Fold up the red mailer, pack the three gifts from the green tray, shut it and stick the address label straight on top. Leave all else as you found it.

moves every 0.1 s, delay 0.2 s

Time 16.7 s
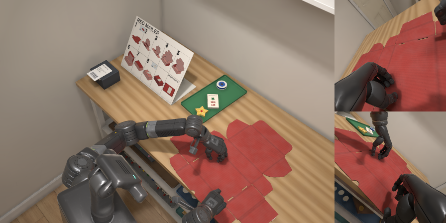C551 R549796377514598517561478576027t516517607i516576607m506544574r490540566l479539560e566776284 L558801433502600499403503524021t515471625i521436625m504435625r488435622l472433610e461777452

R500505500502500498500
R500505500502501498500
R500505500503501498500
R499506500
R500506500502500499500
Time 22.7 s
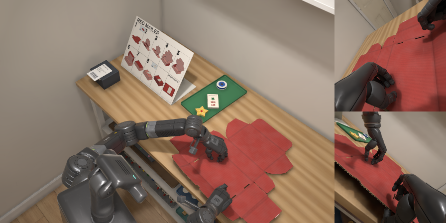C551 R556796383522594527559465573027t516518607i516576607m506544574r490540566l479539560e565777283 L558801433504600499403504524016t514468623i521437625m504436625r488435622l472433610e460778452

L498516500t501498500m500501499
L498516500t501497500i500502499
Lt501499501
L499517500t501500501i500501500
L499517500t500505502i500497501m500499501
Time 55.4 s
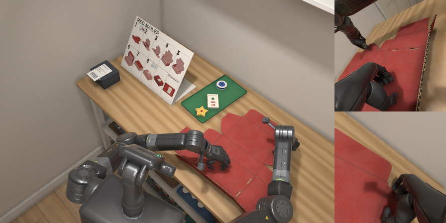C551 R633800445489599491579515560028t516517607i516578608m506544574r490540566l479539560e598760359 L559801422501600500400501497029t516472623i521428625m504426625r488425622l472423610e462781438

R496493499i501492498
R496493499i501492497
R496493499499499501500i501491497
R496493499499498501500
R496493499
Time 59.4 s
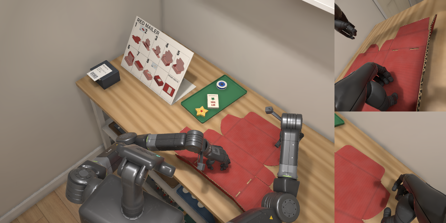C551 R627777438484598485573522565028t516517607i516577607m506544574r490540566l479539560e600751357 L559801422501600500400501497031t516473623i521428625m504426625r488425622l472423610e462781438

hold
R499499500
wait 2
R503510504501501499500
R507522509502502498500
R509529511502503498500e497509503
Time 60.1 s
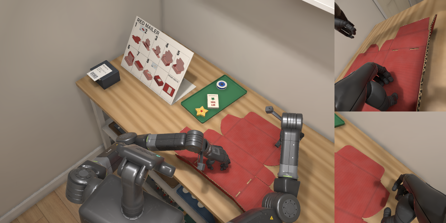C551 R627776438484598485573522565028t516517607i516577607m506544574r490540566l479539560e600751357 L559801422501600500400501497031t516473623i521429625m504426625r488425622l472423610e462781438

R510529511502504497500
R511528511503504497500
R510528511503504497500
R510528511503504497500
R509527511502503497500
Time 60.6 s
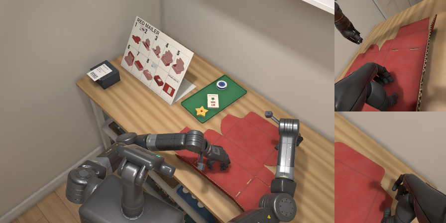C551 R633791444487599490577516561028t516517607i516577607m506544574r490540566l479539560e598757360 L559801422501600500400501497031t516473623i521429625m504426625r488425622l472423610e462781438

R506522507501502498500
R502517503501501499500
R499513500
R499510499
R498506498
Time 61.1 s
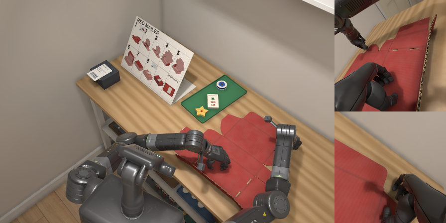C551 R636803448490599493580512558028t516517607i516577607m506544574r490540566l479539560e596761362 L559801422501600500400501497031t516473623i521429625m504426625r488425622l472423610e462781438

R496502498
R495500498
R495500497
hold
hold
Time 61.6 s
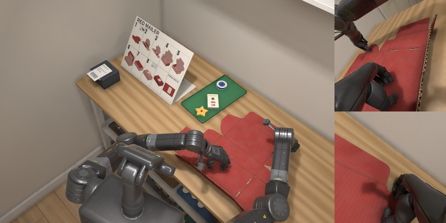C551 R635806447490599493580512558028t516517607i516577607m506544574r490540566l479539560e596762361 L559801422501600500400501497031t516473623i521429625m504426625r488425622l472423610e462781438

hold
R499499500i500500501
R498499500
hold
R498500499
R497500499
hold
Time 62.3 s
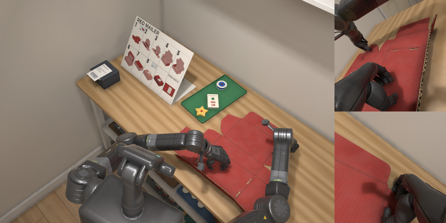C551 R635806446490599493580512558028t516517607i516577608m506544574r490540566l479539560e597763360 L559801422501600500400501497031t516473623i521429625m504426625r488425622l472423610e462781438

R498500499
R498500499
hold
hold
R498500500
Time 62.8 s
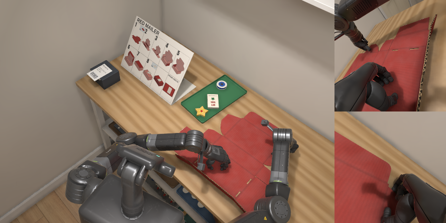C551 R634806446490599493580512558028t516517607i516577608m506544574r490540566l479539560e597763359 L559801422501600500400501497031t516473623i521429625m504426625r488425622l472423610e462781438

R498499500
R498498500499500501500
R498496500
R498494500
R498493500
R498492500
R498491499499499501500i500499499
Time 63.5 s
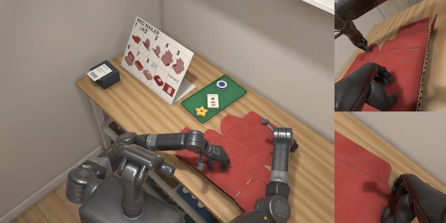C551 R633804446489599492580513558028t516517607i516577608m506544574r490540566l479539560e597763360 L559801422501600500400501497031t516473623i521429625m504426625r488425622l472423610e462781438

R498490499
R498489499
R498487499
R498487498499500501500
R497487498499499501500
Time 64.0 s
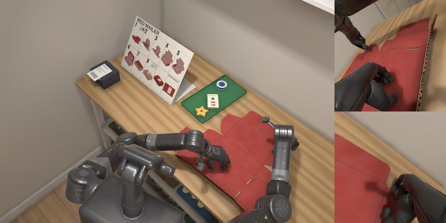C551 R633799445488599491580514559027t516517607i516576607m506544574r490540566l479539560e597760360 L559801422501600500400501497031t516473623i521429625m504426625r488425622l472423610e462781438

R496487498499499501500
R496486498499499501500
R495486497
R495485497499499501500
R495486497499499502500
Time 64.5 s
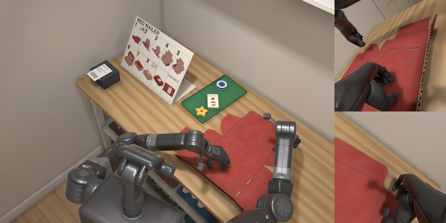C551 R631793444487599490579517560027t516517607i516576607m506544574r490540566l479539560e598758360 L559801422501600500400501497031t516473623i521429625m504426625r488425622l472423610e462781438

R496486497
R495486496499500501500
R495485496499499501500
R494486496499499501500
R494486495499499501500
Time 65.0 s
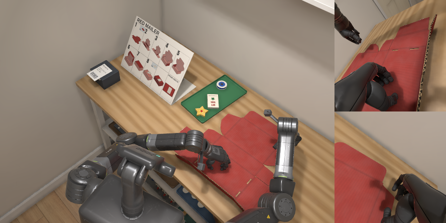C551 R629786442485598488578519560027t516517607i516576607m506544574r490540566l479539560e599756360 L559801422501600500400501497031t516473623i521429625m504426625r488425622l472423610e462781438

R494487495498500501500
R494487495499500501500
R494488496499499501500
R495490496499499501500
hold
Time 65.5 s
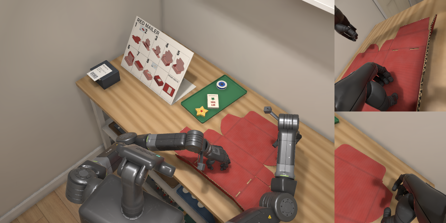C551 R626779440483598486576522561027t516517607i516576607m506544574r490540566l479539560e599753359 L559801422501600500400501497031t516473623i521429625m504426625r488425622l472423610e462781438

R498497499
hold
R499499500
hold
R502505502
R507515506501501498500
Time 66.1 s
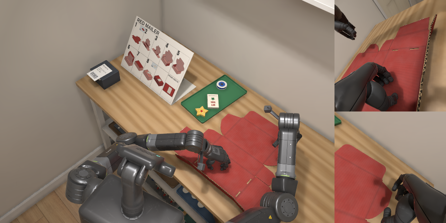C551 R626778439482597486576523561027t516517607i516576607m506544574r490540566l479539560e600752359 L559801422501600500400501497031t516473623i521429625m504426625r488425622l472423610e462781438

R510523509502502497500
R511526509503502497500
R512525509503502497500
R511525508503502497500
R511525509502502497500
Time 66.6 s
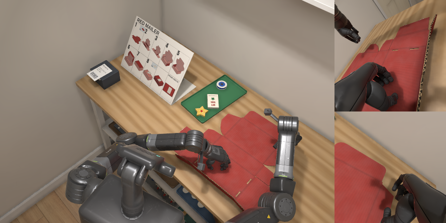C551 R630787443485598489578518560027t516517607i516576607m506544574r490540566l479539560e598757360 L559801422501600500400501497031t516473623i521429625m504426625r488425622l472423610e462781438

R511525509502502497500
R509522507502501497500
R503519503
R500515500
R499512500
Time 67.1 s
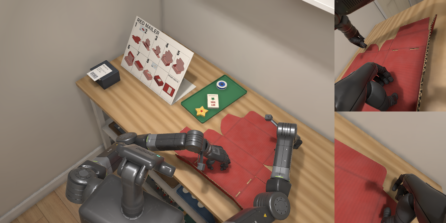C551 R636800447490599492580513558027t516517607i516576607m506544574r490540566l479539560e596761362 L559801422501600500400501497031t516473623i521429625m504426625r488425622l472423610e462781438

R498508499
R496504498
R495501497
R494499498
R495499498
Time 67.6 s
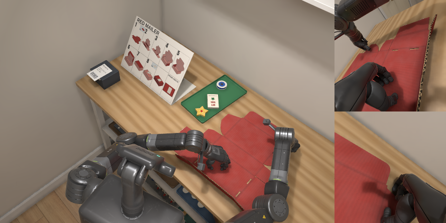C551 R635805446490599493580513558027t516517607i516576607m506544574r490540566l479539560e596764360 L559801422501600500400501497031t516473623i521429625m504426625r488425622l472423610e462781438

hold
hold
hold
R498499500
R497499500
R497499499
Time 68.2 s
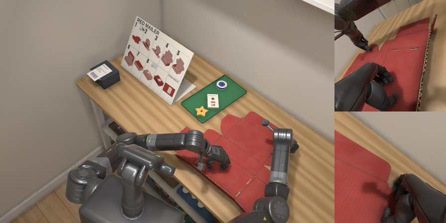C551 R634805446490599493580513558027t516517607i516576607m506544574r490540566l479539560e596764360 L559801422501600500400501497031t516473623i521429625m504426625r488425622l472423610e462781438

R496499499
R496499499
R496500499
hold
Ri501496500
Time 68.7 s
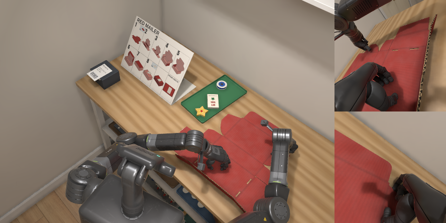C551 R633805445490599493580512558029t516517607i516579607m506544574r490540566l479539560e597765359 L559801422501600500400501497031t516473623i521429625m504426625r488425622l472423610e462781438

R497500499
Ri501495500
R496499500
Ri501494500
R496497500500500500500i501493500
R496496500i501492499
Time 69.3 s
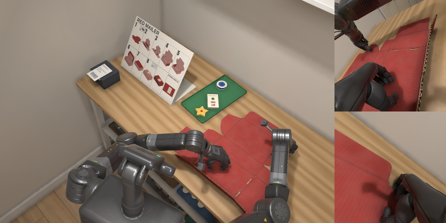C551 R633805445490599493580512558029t516517607i516580608m506544574r490540566l479539560e597765359 L559801422501600500400501497031t516473623i521429625m504426625r488425622l472423610e462781438

R496494500
R496493500499500501500i501491498
R496492500i501490498
R496492500
R496492499500499501500i501490498
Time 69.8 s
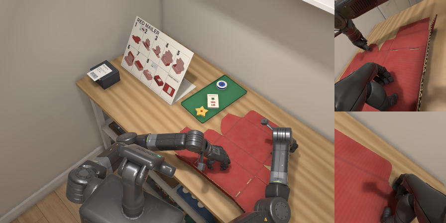C551 R633803445489599492581513557029t516517607i516579608m506544574r490540566l479539560e597764359 L559801422501600500400501497031t516473623i521429625m504426625r488425622l472423610e462781438

R496492499
R496492499i502489497
R495492500499499500500
R496493500499499501500
R495493500
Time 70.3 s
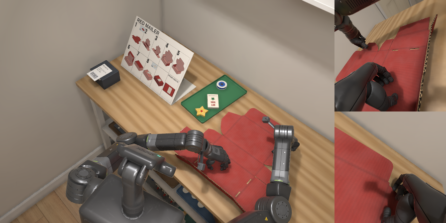C551 R633799445489599492580514558028t516517607i516578608m506544574r490540566l479539560e597762359 L559801422501600500400501497031t515474623i521429625m504426625r488425622l472423610e462781438

R495494500
R496496500500499500500
hold
hold
Ri501492498
